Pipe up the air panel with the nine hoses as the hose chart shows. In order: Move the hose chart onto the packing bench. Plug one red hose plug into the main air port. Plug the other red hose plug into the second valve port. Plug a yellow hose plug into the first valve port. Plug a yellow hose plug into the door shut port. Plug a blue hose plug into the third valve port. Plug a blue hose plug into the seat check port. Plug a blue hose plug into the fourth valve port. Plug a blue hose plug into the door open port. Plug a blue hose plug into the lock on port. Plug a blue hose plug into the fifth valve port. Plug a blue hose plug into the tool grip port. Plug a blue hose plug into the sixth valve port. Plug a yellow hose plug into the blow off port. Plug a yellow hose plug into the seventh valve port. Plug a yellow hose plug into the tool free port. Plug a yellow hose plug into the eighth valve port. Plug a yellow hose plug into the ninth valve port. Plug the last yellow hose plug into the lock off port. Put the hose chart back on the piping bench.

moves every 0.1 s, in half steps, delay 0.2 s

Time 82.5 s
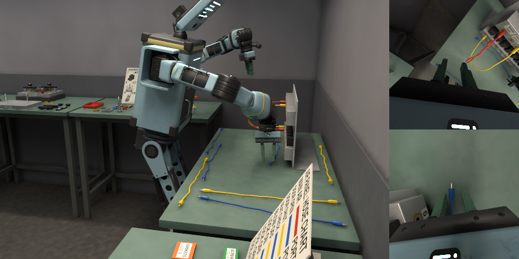C515 R582642627496594466403505523034e531557600 L577561761519598505524500403033e547523830

hold
hold
R500506498
hold
hold
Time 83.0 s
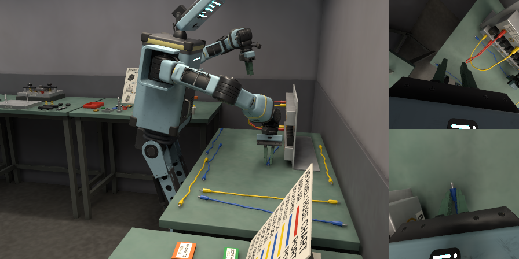C515 R581645627492594467403500524013e532559602 L577561761519598505524500403033e547523830

R468484492
R433464483
R411462463500506498500
R398478450500512500500
R394488440500518502500e426478428
R395492438500522502500
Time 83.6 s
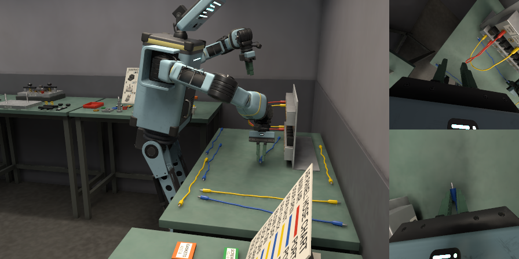C515 R570640623492594467403500525013e525555592 L577561761519598505524500403033e547523830

R393496437500524500500
R391502437500524500500
R396508440500520500500
R405516444498516502500
R426528458
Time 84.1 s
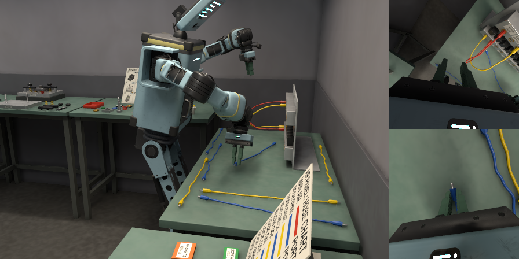C515 R544639608487594469409500541013e502551573 L577561761519598505524500403033e547523830

R452534475500502500500
R475524489
hold
hold
hold
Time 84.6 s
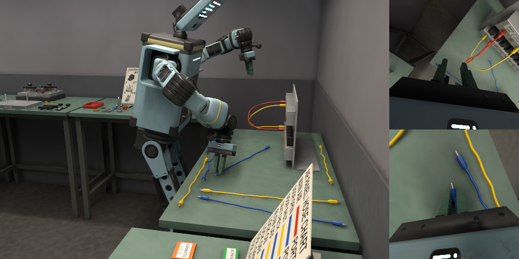C515 R524645597483594470413500549013e486552568 L577561761519598505524500403033e547523830

L506526468
L511552436
L517572413502492498500
L520578400501480494500
L519578394500472492500e569508392
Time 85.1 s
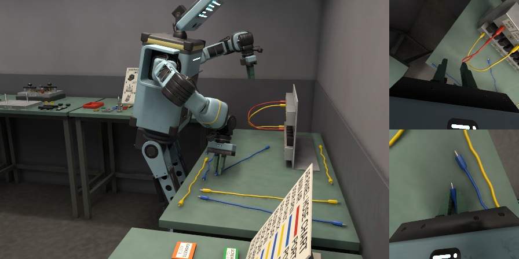C515 R524645597483594470413500549013e486552568 L579568752519598505525500403033e552524825

L520570390502468491500
L522550381502470491500
L523534373501474494500
L524520368501478494500
L522518369501480496500
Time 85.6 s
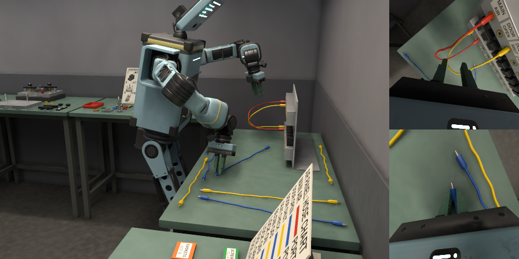C515 R524645597483594470413500549013e486552568 L584586722522597513549501413033e570527795

L521530375501480496500
L520554388501478496500
L515586417503478493500
L509610447503478493500
L506626472503478495500
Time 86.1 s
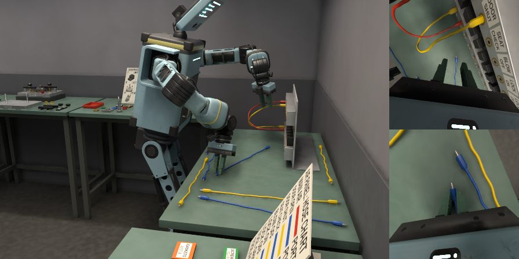C515 R524645597483594470413500549013e486552568 L590596690522595520565501424033e573533758

L503626487501480496500
L501612496501484496500
L500588500502490498500
L500552500500496498500
hold
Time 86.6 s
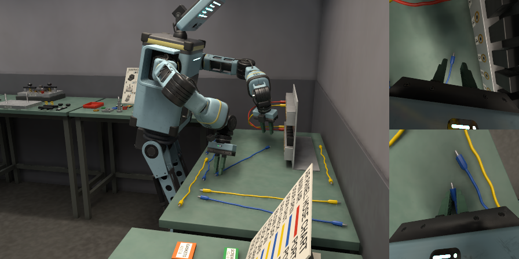C515 R524645597483594470413500549013e486552568 L591627684521594527578500437033e569551742

hold
hold
hold
hold
L500526502
L500552502
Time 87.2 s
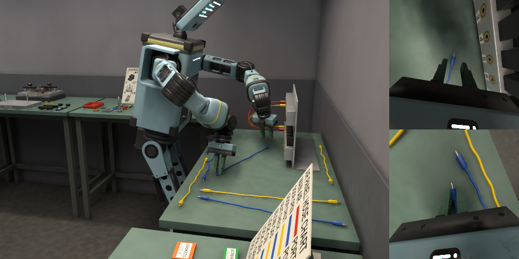C515 R524645597483594470413500549013e486552568 L591631684521594527578500438033e567555741

L498562502
L500552500500502500500
L500540500
L500524500
L500510500
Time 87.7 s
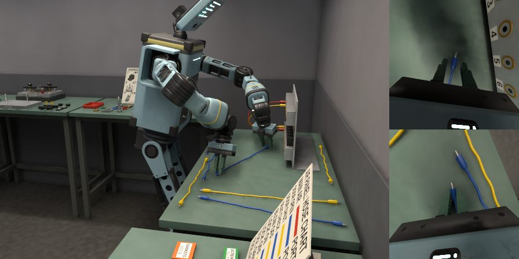C515 R524645597483594470413500549013e486552568 L591644684521594527578500438033e565562739

L498506500500500500468
hold
hold
hold
hold
L500506500
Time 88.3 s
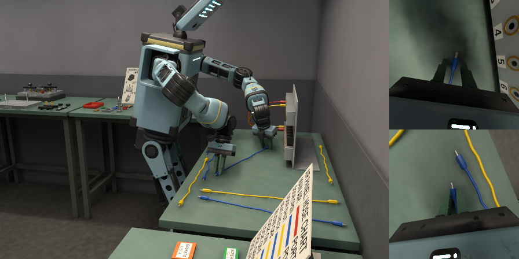C515 R524645597483594470413500549013e486552568 L591645684522594527578500438032e564563738

R502500500
hold
hold
hold
R508470507500494500500 L497476495500504500500
R517444515500484500500e502476498 L494444489500510500500
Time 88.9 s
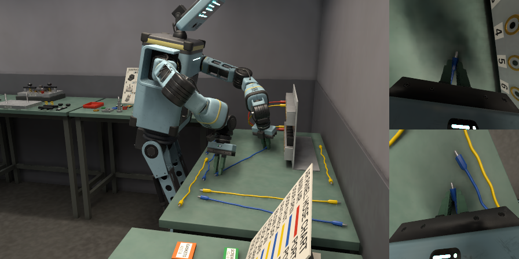C515 R524645597483594470413500549013e486552568 L591645684521594527578500438013e564563738

R536442535500460500500e527476504 L496418489498524500500
R555460556500436500500e557488517 L498414498500538500500
R575474576497430496500e579496528 L500406510500542500500
R588478590498432490500e587496537 L502392518498542498500
R587480594501436484500e578498539 L499390535496538499500
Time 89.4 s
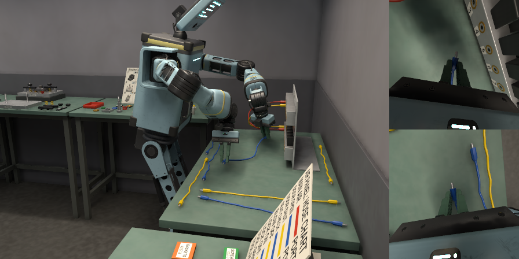C515 R533634606495594466401501516013e492548569 L590628683527594521563499422013e568554742

R580482592506442478500e560500532 L494394550494534499500
R573480587507448476500e545498527 L491392563493530497500
R567482584509452476500e535500523 L488396570493528497500
R565482587513454475500e529500521 L487398574491528498500
R566484592516452476500e528502519 L487406574492528500500
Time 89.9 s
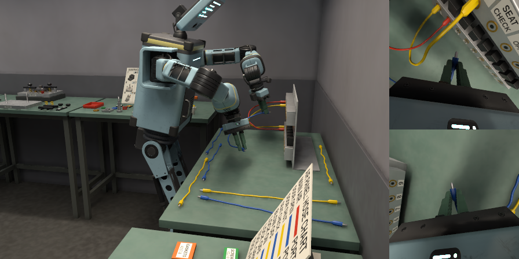C515 R555628630529592474409518462013e511548578 L588599695535593506534493406013e574534764

R568478602519450476500e527502521 L487412564492530500500
R569474614523446475500e527504523 L488426551490532500500
R564472621526446476500e528506527 L492448532488532500500
R560474622528450480500e528510529 L495470513488530500500
R560478622533448481500e528512529 L500484500488532500500
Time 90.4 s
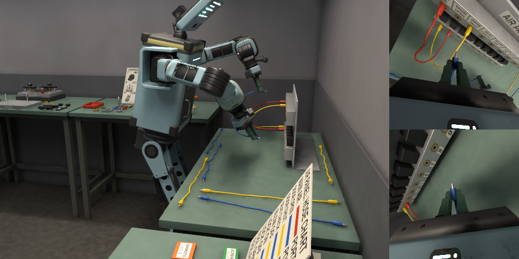C515 R573623658554584509442544432013e519548584 L584576712536592486505484402013e569521793

R559488614537446482500e529514531 L507500494486532503500
R563508589536456486500e527524533 L527520490486526503500
R565528558531472492500e526532537 L542536487490516502500
R558538533520486496500 L546542486494508501500
R546534515 L537534490
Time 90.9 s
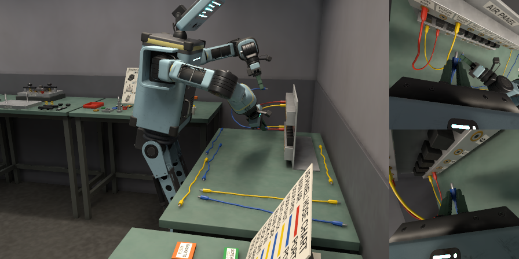C515 R590621687551566555482571432013e528551593 L587575711528590467480472406013e566526805

R526520505 L520520496
hold
hold
hold
hold
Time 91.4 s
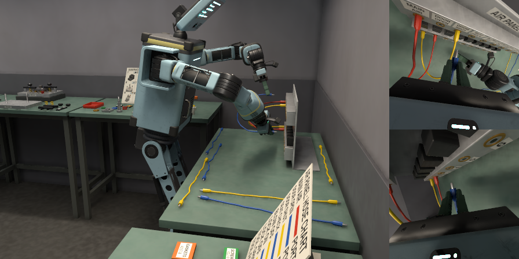C515 R598626691550562561485575436013e532555600 L594581709527590465478470407013e567531804

hold
R500502500
hold
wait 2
R513506524
R524512546
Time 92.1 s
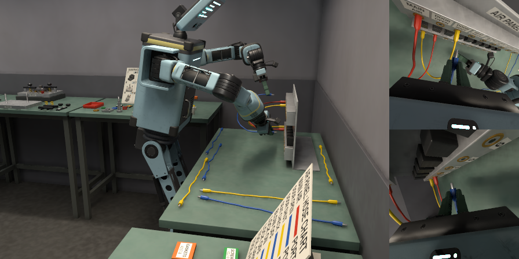C515 R598626690550562561485575436013e532556600 L594581709528590465478470407013e567531804

R529514559
R530510555
R529508541
R525506523
R524504509
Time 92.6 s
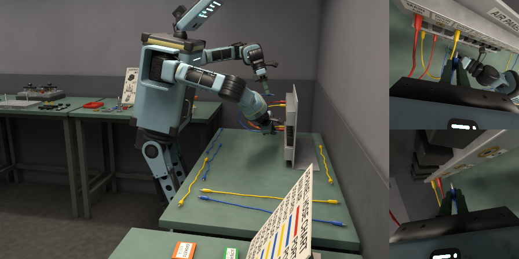C515 R604629703550562561485575436013e538558611 L594581709528590465478470407013e567531804

R522502499
R523500495
R523500493
R515498495
R511502492498504500500
